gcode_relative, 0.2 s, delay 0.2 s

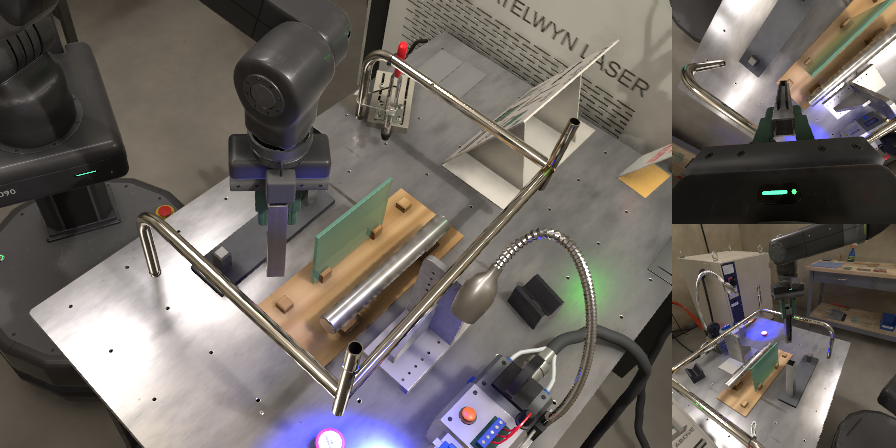R 531 270 232, -1 -1 -100, 31 95 -1, 25. Camera 991 89 888, -51 30 -80, 40 91 8

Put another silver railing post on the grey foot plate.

G91 G1 X-10.7 Y-7.3 Z-3.3 A0.0 B0.0 C-8.4 S1.4
